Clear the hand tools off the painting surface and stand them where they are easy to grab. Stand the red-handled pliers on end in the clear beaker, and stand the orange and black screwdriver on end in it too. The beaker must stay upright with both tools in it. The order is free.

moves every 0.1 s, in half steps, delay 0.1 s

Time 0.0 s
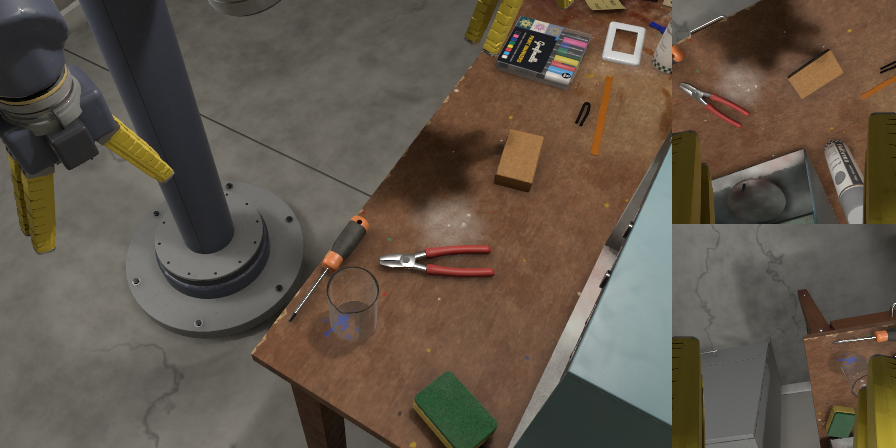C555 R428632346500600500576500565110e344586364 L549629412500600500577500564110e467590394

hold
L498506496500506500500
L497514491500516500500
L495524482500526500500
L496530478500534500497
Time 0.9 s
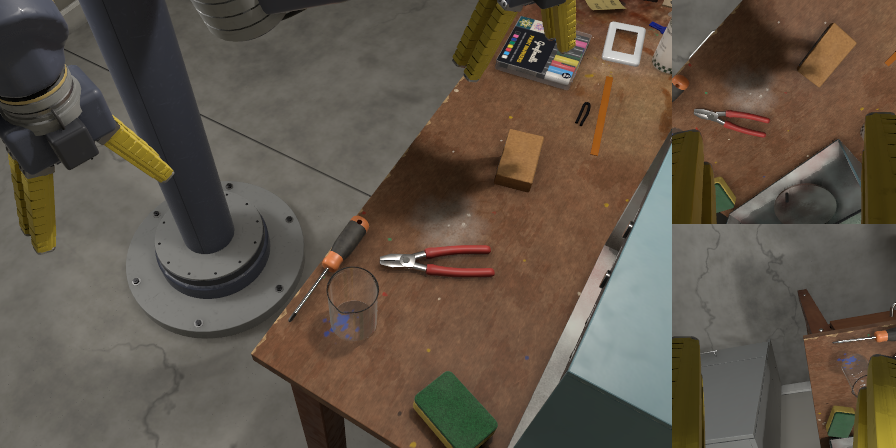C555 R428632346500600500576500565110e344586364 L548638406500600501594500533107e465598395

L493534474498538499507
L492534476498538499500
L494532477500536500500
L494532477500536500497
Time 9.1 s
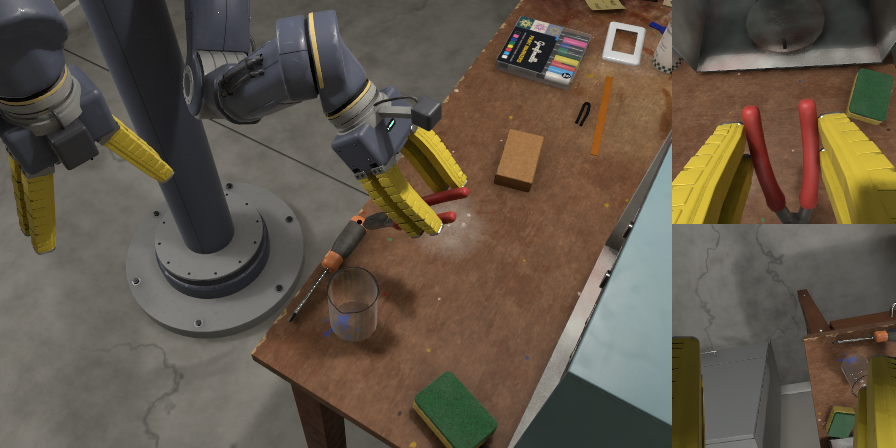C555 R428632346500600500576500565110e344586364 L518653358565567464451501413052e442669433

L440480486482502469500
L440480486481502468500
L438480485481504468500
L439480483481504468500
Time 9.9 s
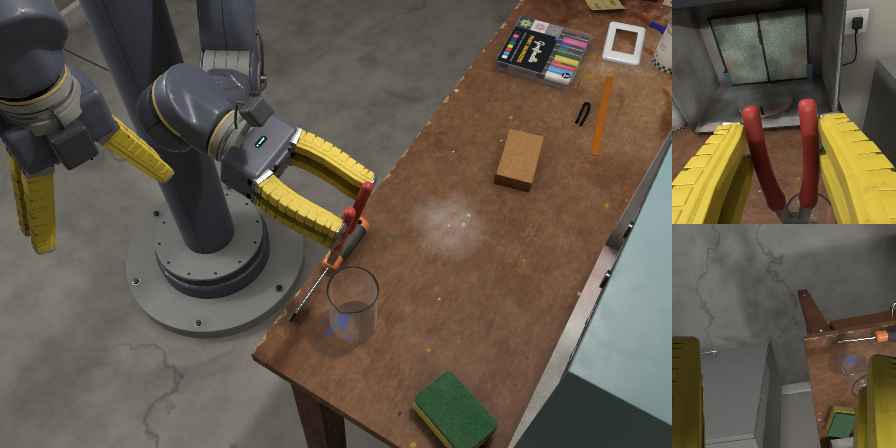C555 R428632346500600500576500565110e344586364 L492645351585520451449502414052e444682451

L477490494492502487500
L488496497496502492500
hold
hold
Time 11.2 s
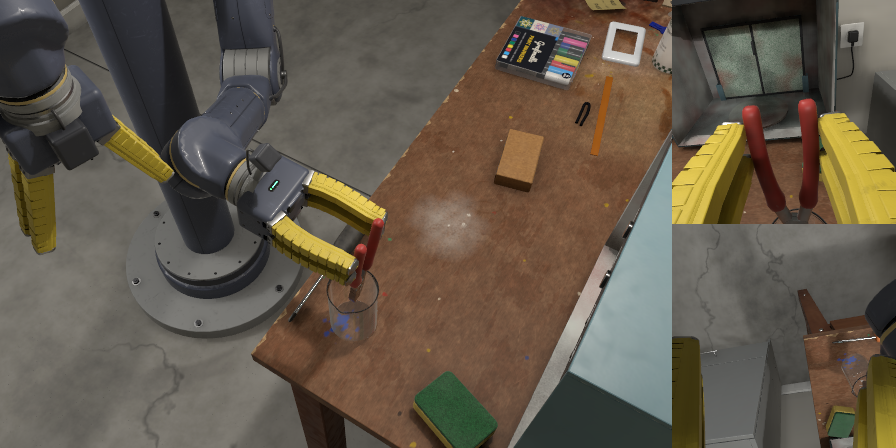C555 R428632346500600500576500565110e344586364 L498656345585513449449502414052e452683454

L500548500
L499538502
L500532500
L500526500500500500539
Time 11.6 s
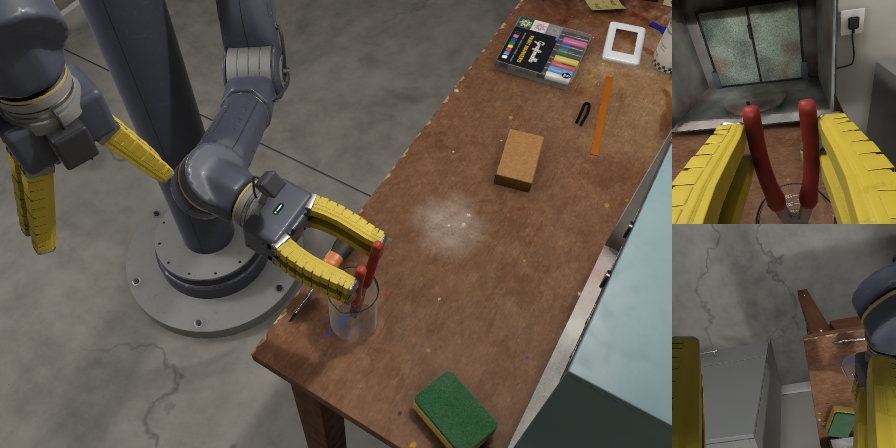C555 R428632346500600500576500565110e344586364 L498667345585513449449502414052e453685458

L500516500
hold
hold
hold
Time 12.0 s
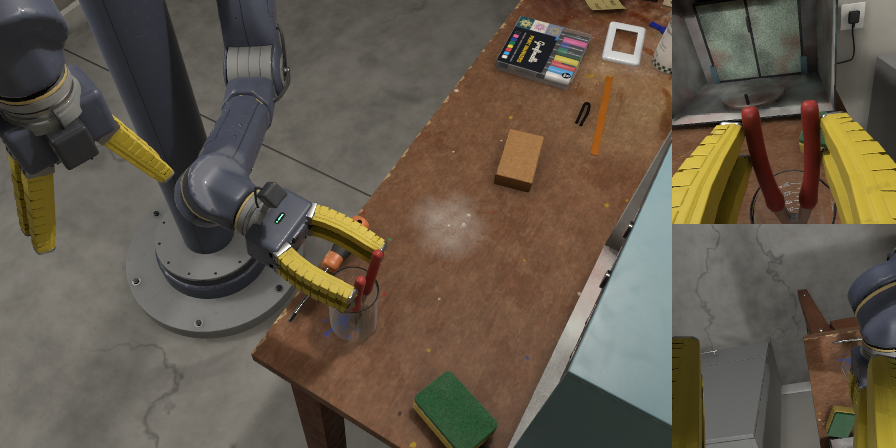C555 R428632346500600500576500565110e344586364 L498671345585513449449502414061e453685459

hold
hold
hold
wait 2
L472482517
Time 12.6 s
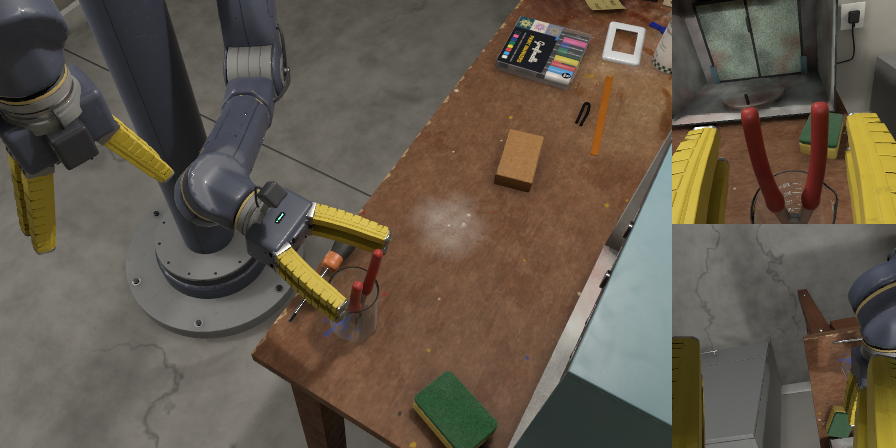C555 R428632346500600500576500565110e344586364 L498671345585513449449502414089e453685459

L446464534
L438448545501502503500
L453442545504508505500
L504440529506518509500
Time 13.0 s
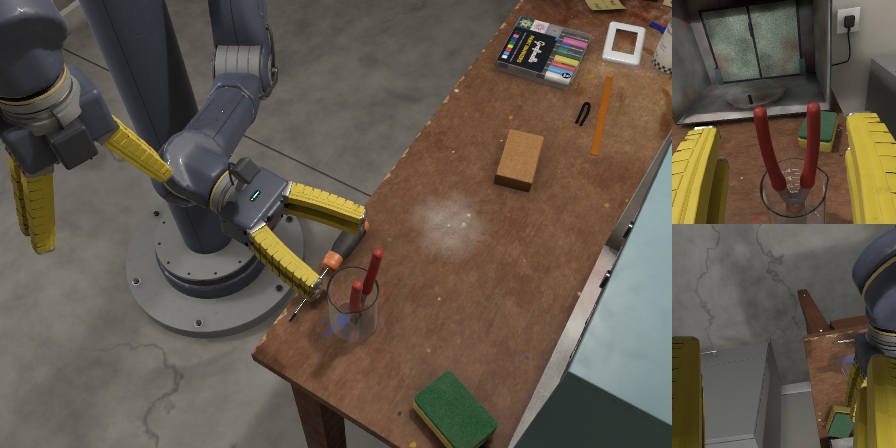C555 R428632346500600500576500565110e344586364 L489664351585514449448502415089e446687462

R503502502500502500497 L561446510508526513500
R522516510501512498500 L593454495510528514500
R542532521504522498493 L599462489511528512500e604488485
R556544528504530498500 L601468486511528512500
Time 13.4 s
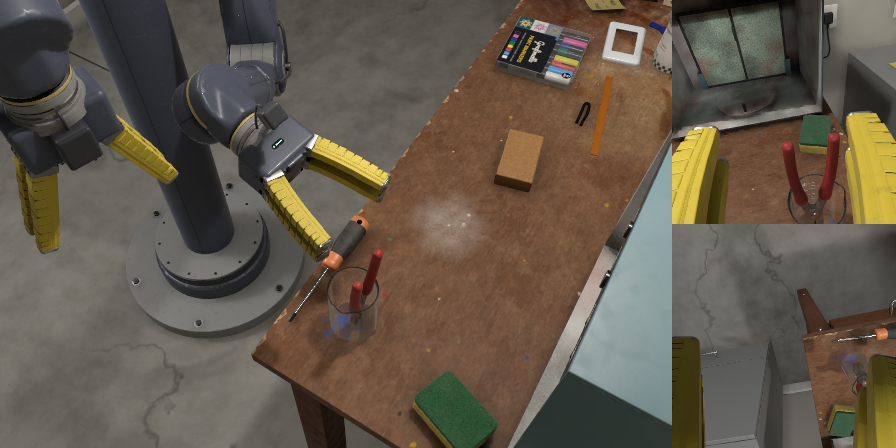C555 R430634347501600501579499562110e345587364 L498653355573525436434501425089e455687463

R564548531503534495489 L604470485513530513500
R565550532503536495500 L601470486514530512500
R567552533503538495495e550536512 L601470486515528510500
R569552534502538494500 L601472486515528510500
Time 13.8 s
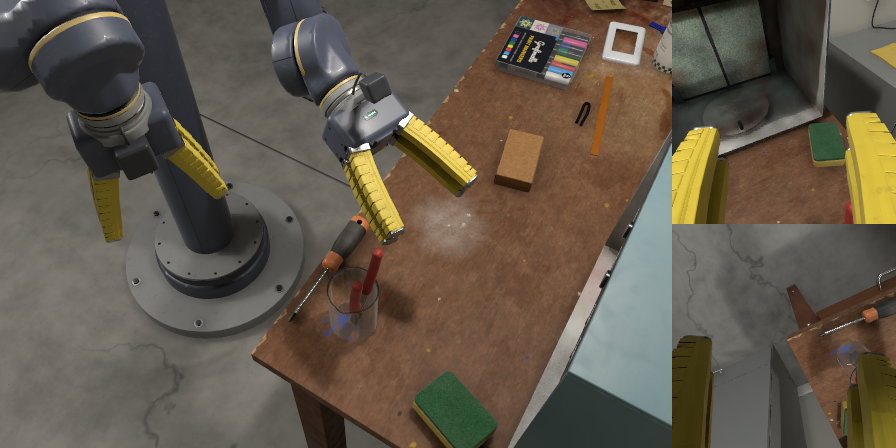C555 R443644354503600503591495540099e356591366 L520646352555537425419501441089e480681461

R567552533503536492495 L600472488513528509500e612442491
R567550533503536492500 L592474489513524509500e598442494
R567552533502536494495 L579478490512522508500e584442494
R567552533500536493500 L560482492508518506500
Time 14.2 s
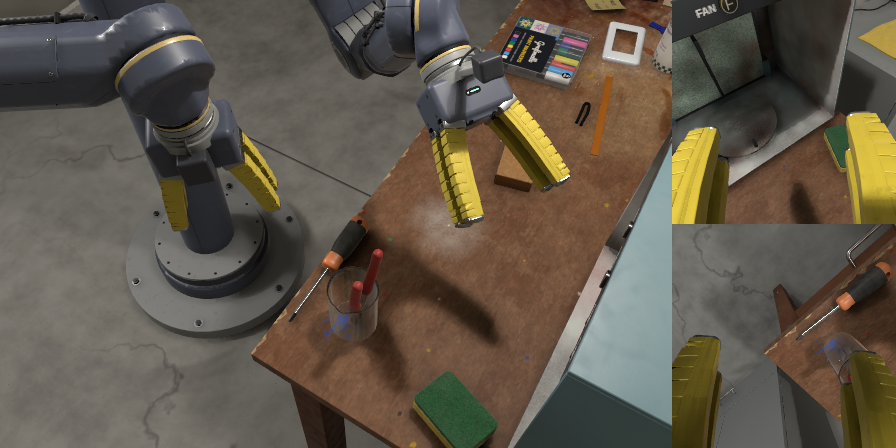C555 R459657363509599504599490509089e370601371 L544639349535549420408501460089e508666459

R567552533500536493495 L542488495507512504500
R565552532500538493500 L521494497
R565556532498538492496
R565556532498536492500
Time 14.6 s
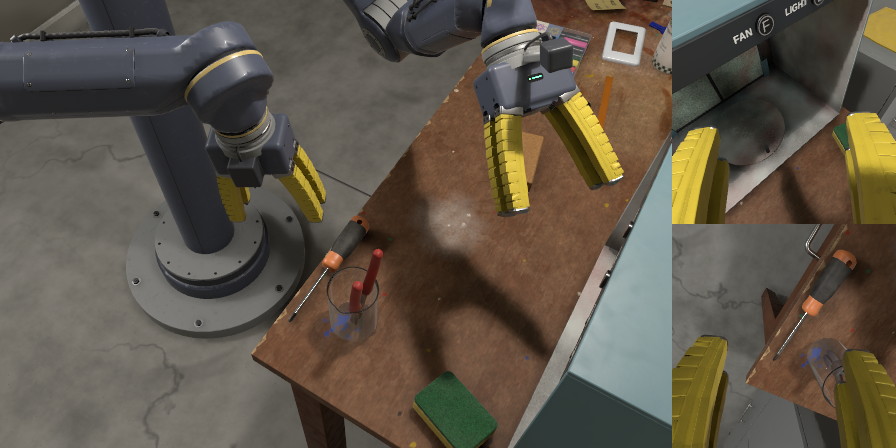C555 R472667370513599502598487484083e378606375 L551637349528553420406499467089e514661459

R562560530498536492496
R559562527497534493500
R551562525497530493500
R537554517497524493500
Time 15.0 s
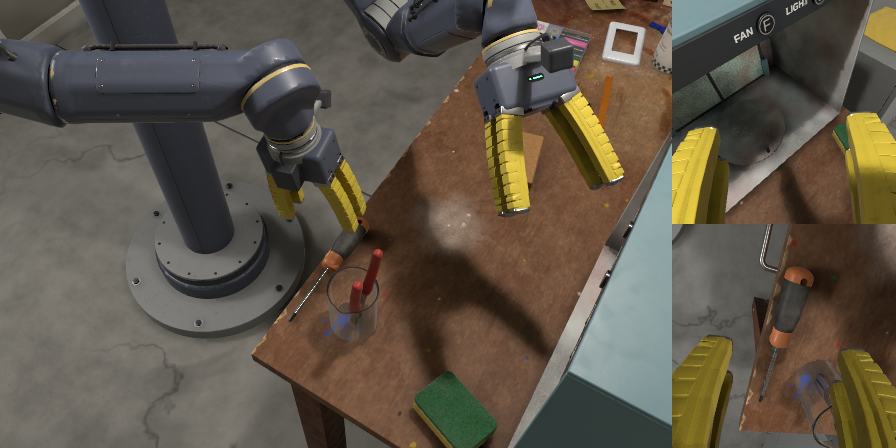C555 R486680377518598497589482459077e389613383 L551637349528553420406500467089e514661459

R522542510498518496500
R509524504
R503508502498502499500
hold
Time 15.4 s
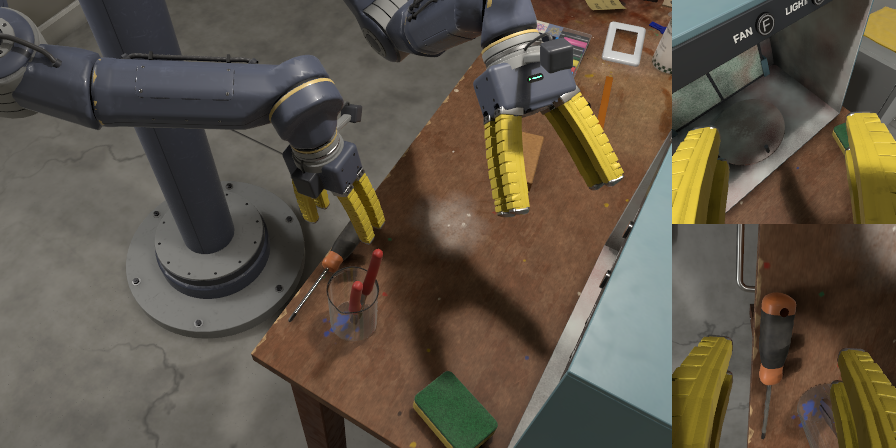C555 R492689380520598493582480447077e395619388 L551637349528553420406500467089e514661459

hold
R501526498500500500488
R503552499500500500481
R505556503
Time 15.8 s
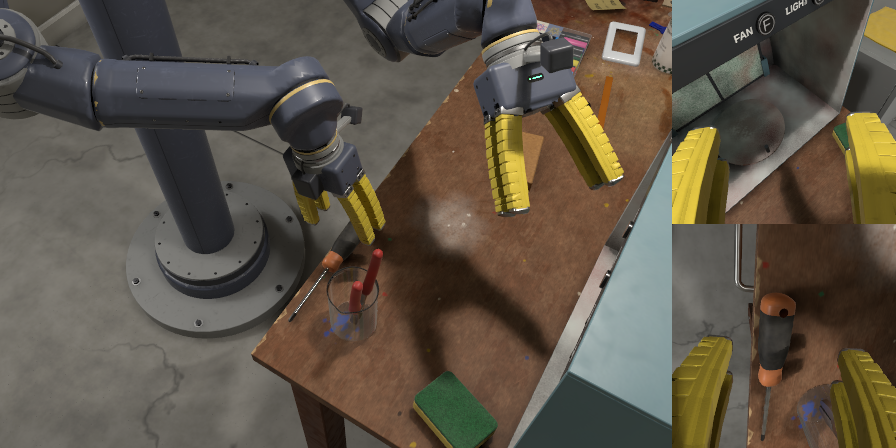C555 R492691379520598493582479447077e395620389 L551637349528553420406500467089e514661459

R506546502498502499479
R503538499
R500530500
R500514500
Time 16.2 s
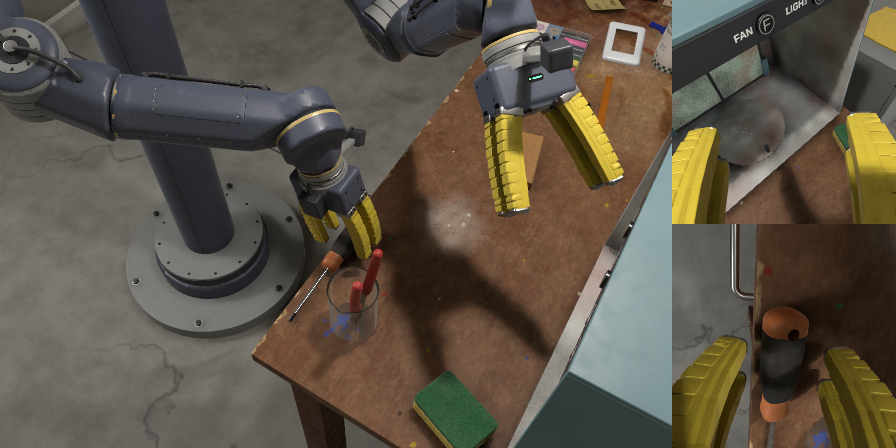C555 R492702380520598493582479446057e397626393 L551637349528553420406500467089e514661459

R500504500
hold
R500500500500500500460
hold
R500500500
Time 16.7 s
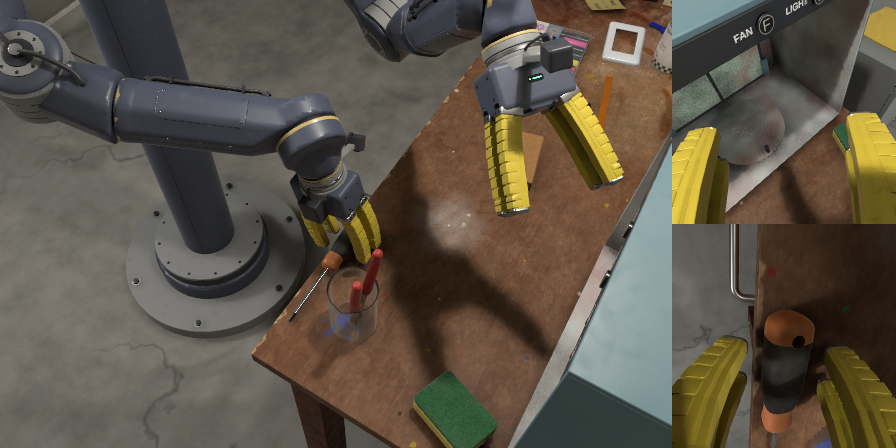C555 R492704380520598492582479446057e397628394 L551637349528553420406499467089e514661459

hold
hold
hold
hold
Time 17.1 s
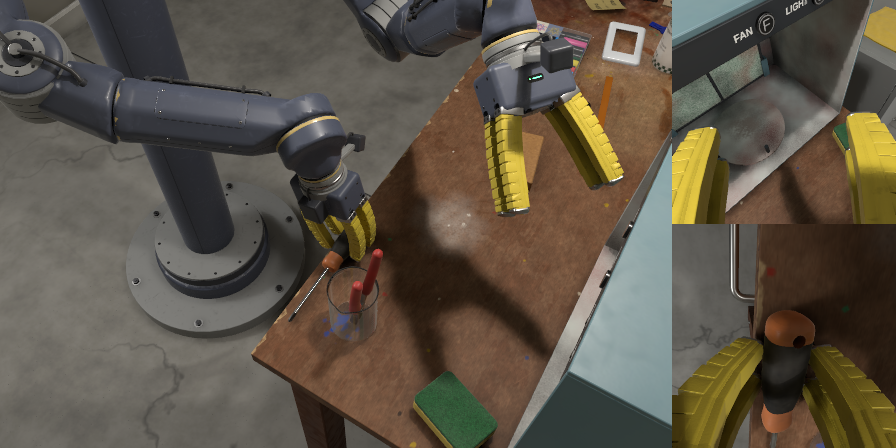C555 R493704380520598492582479446032e397627394 L551637349528553420406500467089e514661459

hold
hold
hold
R489474505504502493500
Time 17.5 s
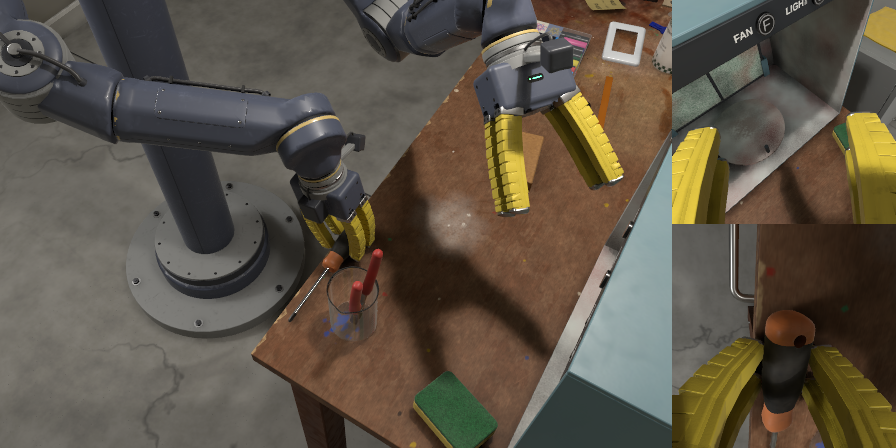C555 R493704380520598492582479446032e397627394 L551637349528553420406500467089e514661459

R480444508509506487500
R471422507512508479500
R467416509515510474500
R462424506518512473500
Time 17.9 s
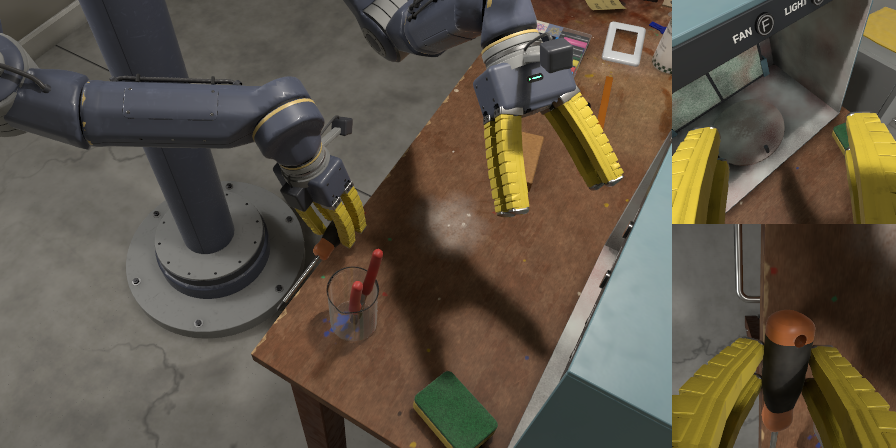C555 R489694381529596496577474442031e386626386 L551637349528553420406499467089e514661459

R464434503517512475500
R473450501516510477500
R479464498511508481500
R488480497505504489500
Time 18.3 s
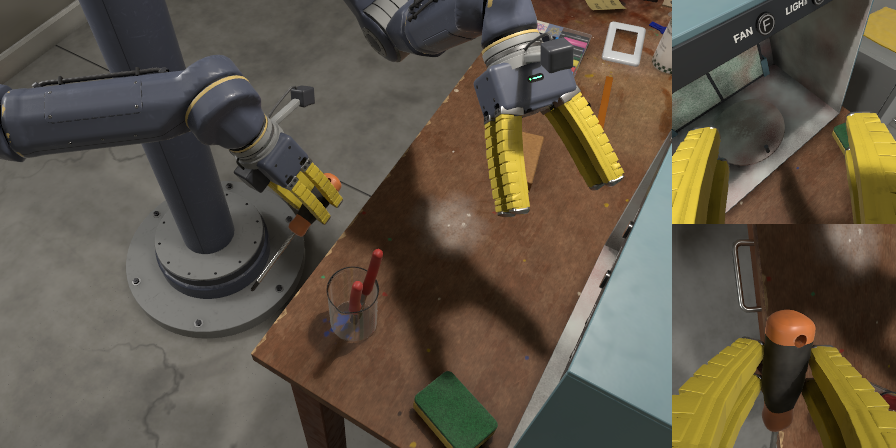C555 R481680382546589504566469432031e368626377 L551637349528553420406499467089e514661459

hold
hold
hold
R491486499506504492500
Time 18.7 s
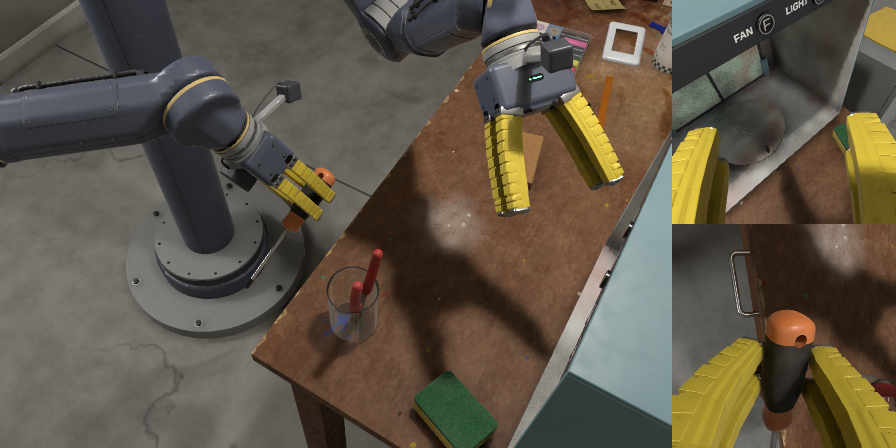C555 R480677382551586505563467430031e363627376 L551637349528553420406500467089e514661459

R482472498511508481500
R474462492515512474500
R475458490516512472500
R477460487517512471500
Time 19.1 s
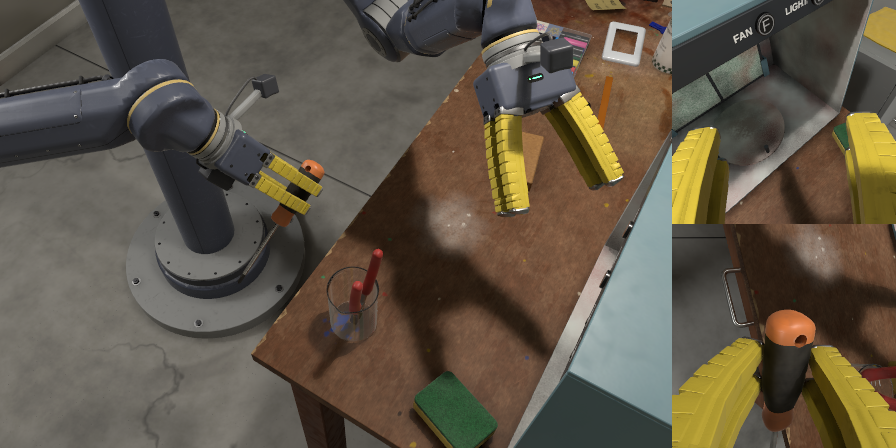C555 R475670380565576509552465422031e351632376 L551637349528553420406499467089e514661459

R480462484517514468500
R482464481517514468500
R485464480516514470500
R490466476517514471500
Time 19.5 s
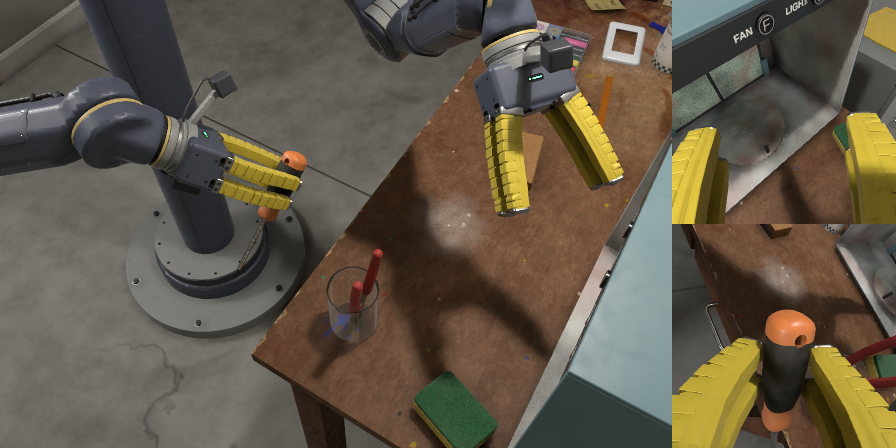C555 R471661376581557511535466413031e338640379 L551637349528553420406499467089e514661459

R492468473516514470500
R496466471516514470500
R497466469517514468500
R501466467517514468500
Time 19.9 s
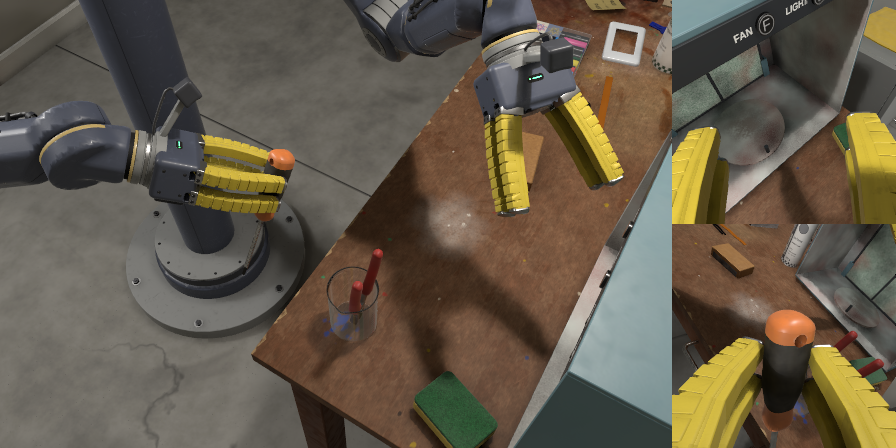C555 R470655371591540508521472406031e333646382 L551637349528553420406499467089e514661459

R503468463516514470500
R508466462517514471500
R511466459517514471500
R512466457516514470500
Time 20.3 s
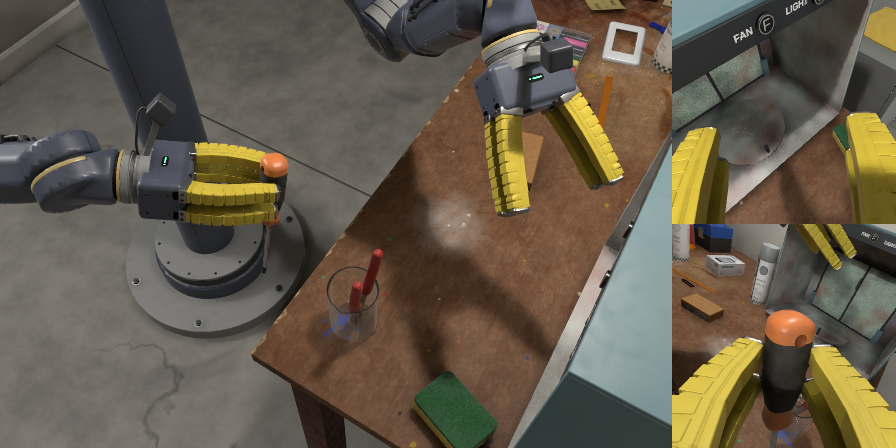C555 R472646361599515502504484401031e334655389 L551637349528553420406499467089e514661459

R515466457516514470500
R516470458513512473500
R515476464513512477500
R512482472509510482500
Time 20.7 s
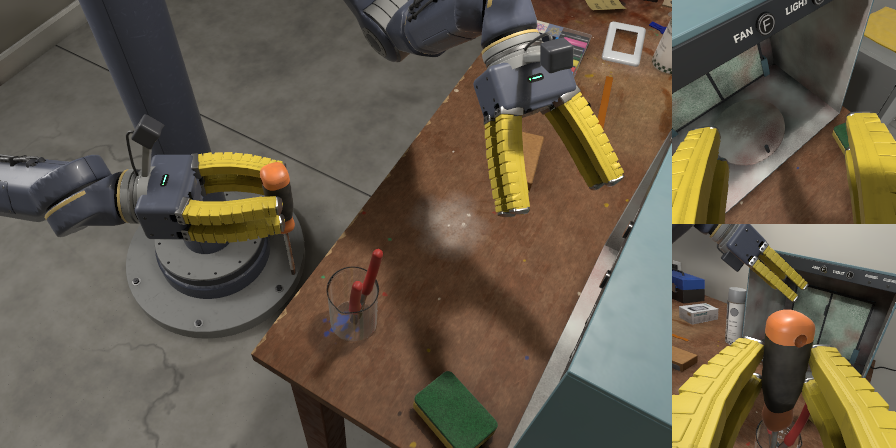C555 R475640353600497495494494400031e339660393 L551637349528553420406500467089e514661459

R508488481505506489500
R505494489503502495500
hold
hold
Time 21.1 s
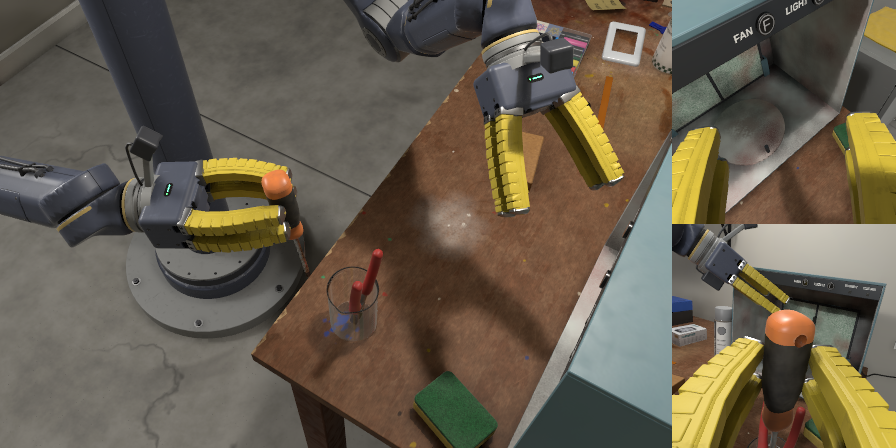C555 R476638349599490491491499400031e345663397 L551637349528553420406500467089e514661459

hold
R527504496
R553512492
R552528494
R533546493500502500500
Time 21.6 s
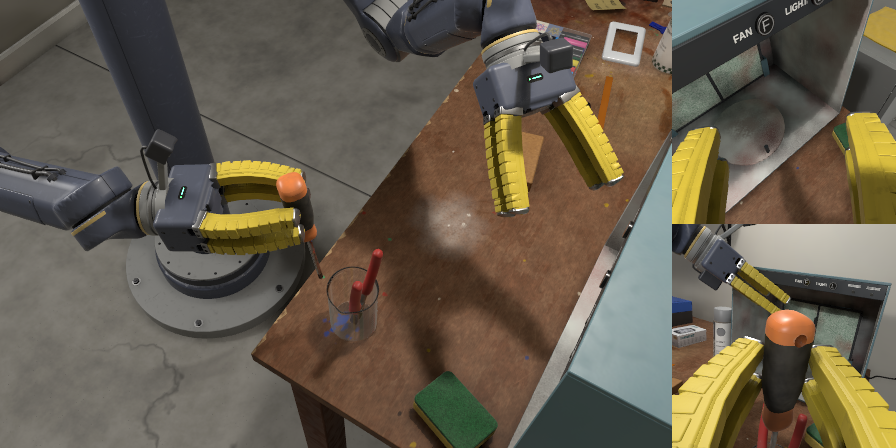C555 R482639349599490491491499400031e351663398 L551637349528553420406500467089e514661459

R515560496
R507564500
R500564500
R500558500
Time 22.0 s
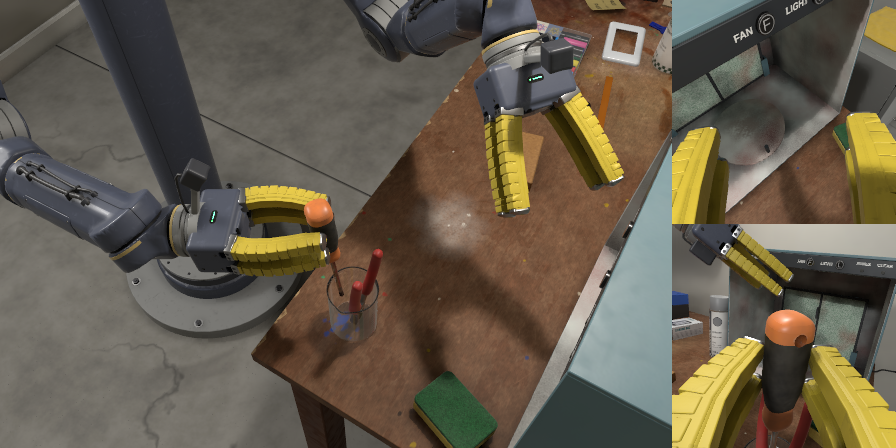C555 R487653348599490491491499400031e361668407 L551637349528553420406500467089e514661459

R499548502
R497540501
R498534499
R500526500500500500529
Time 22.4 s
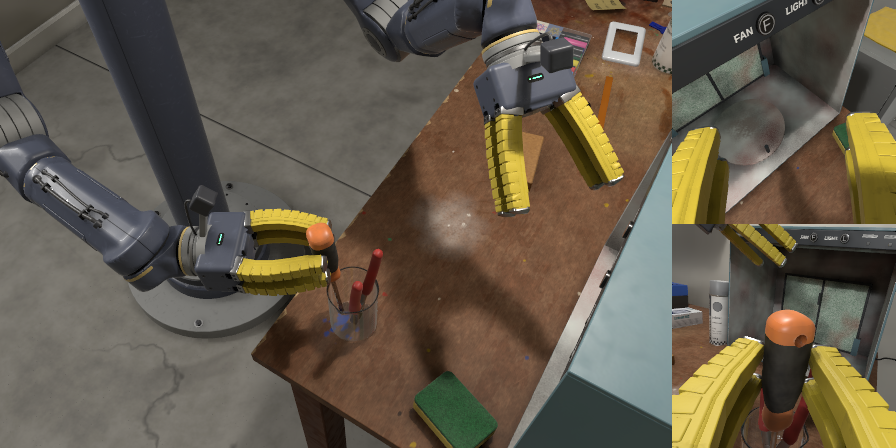C555 R486663348599490491490499400031e363670411 L551637349528553420406500467089e514661459

R500516500
hold
hold
hold
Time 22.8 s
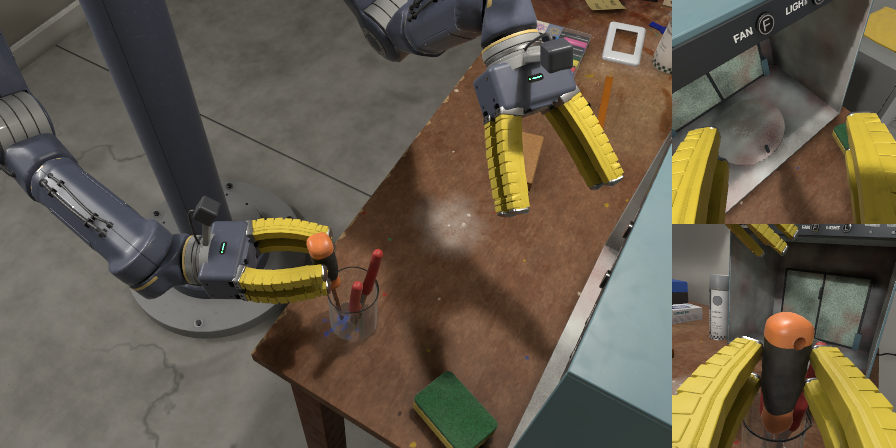C555 R486666348599490491490499400040e364671412 L551637349528553420406500467089e514661459

hold
hold
hold
R471492504
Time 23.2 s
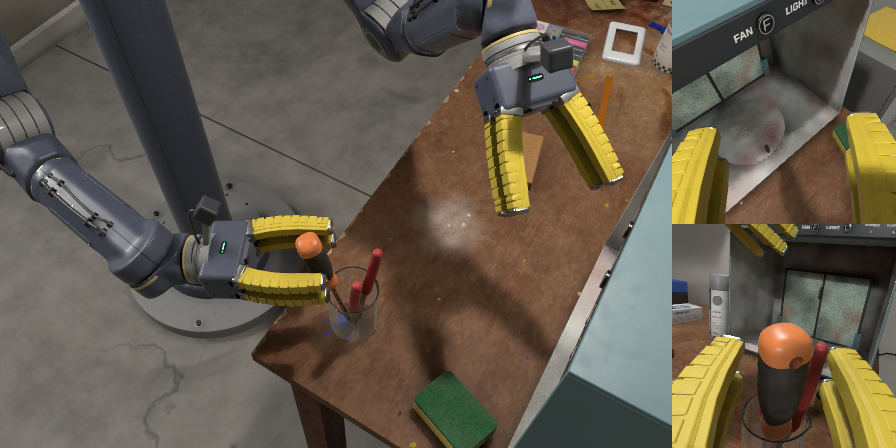C555 R486666348599490491490499400061e364671412 L551637349528553420406500467089e514661459

R440482508
R417478509
R414474510
R420476511
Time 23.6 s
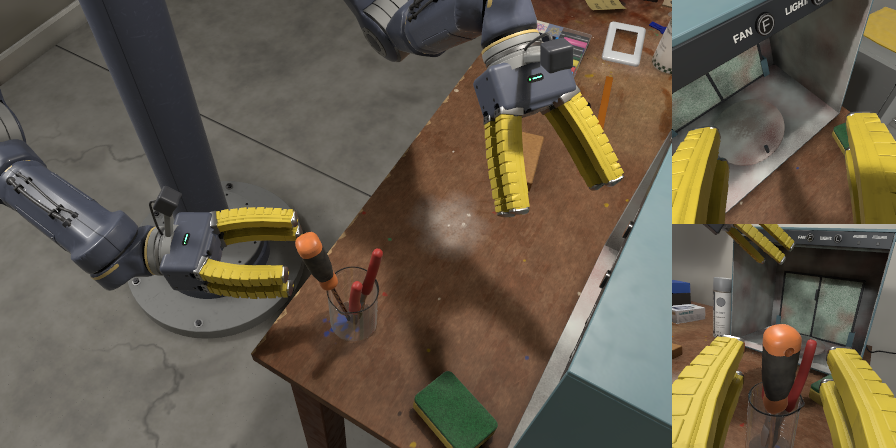C555 R473662350599491490490499401061e351674411 L551637349528553420406499467089e514661459

R431478509
R447484508
R461490505
R480494501
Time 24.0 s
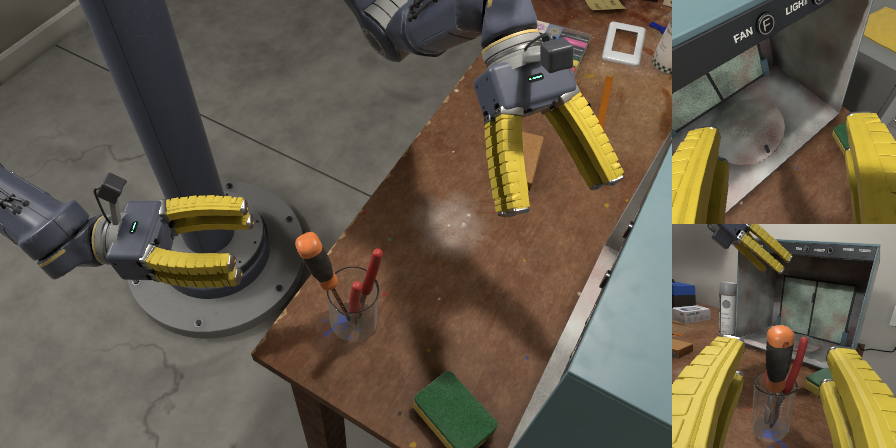C555 R458658351599491490490499401061e333675411 L551637349528553420406499467089e514661459

hold
R500500500
hold
hold
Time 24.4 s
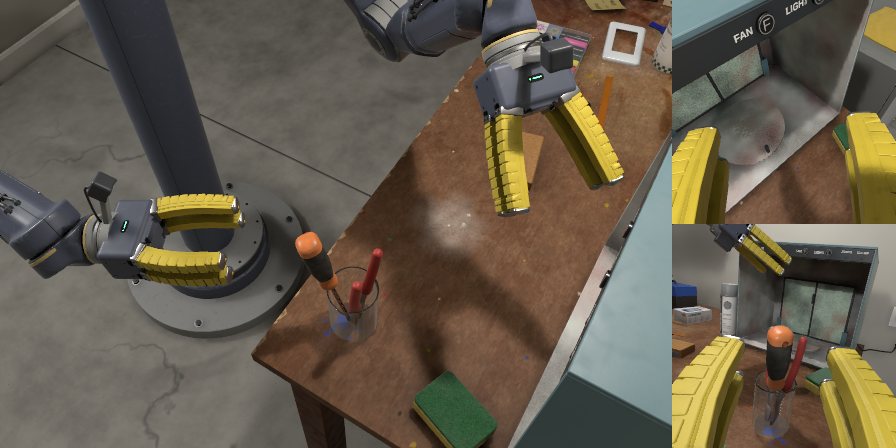C555 R457658351599490491490499400061e333675411 L551637349528553420406500467089e514661459

hold
hold
hold
hold
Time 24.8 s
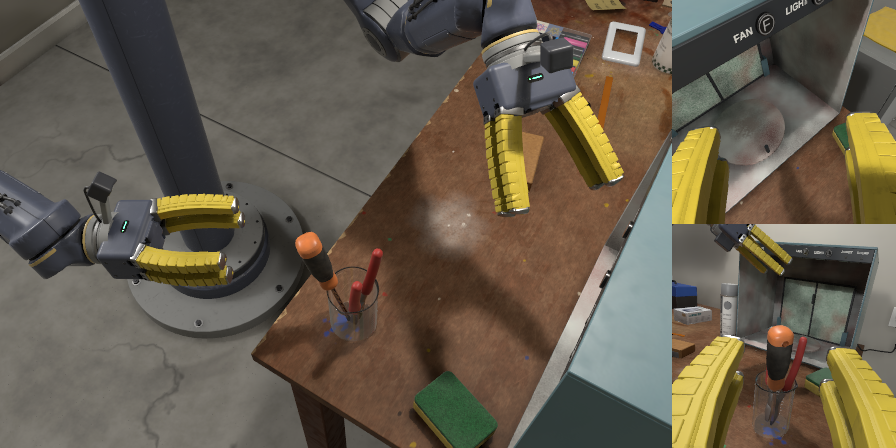C555 R457658351599490491490499400061e333675411 L551637349528553420406500467089e514661459

hold
hold
hold
hold
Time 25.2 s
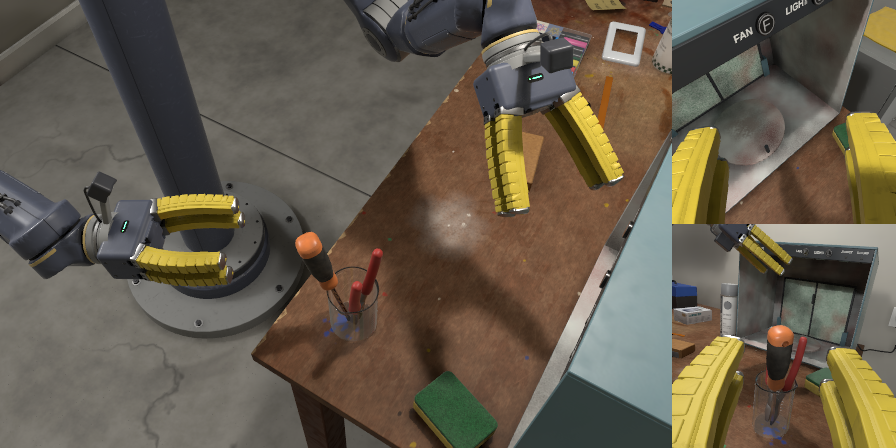C555 R457658351599490491490499400061e333675411 L551637349528553420406500467089e514661459

done
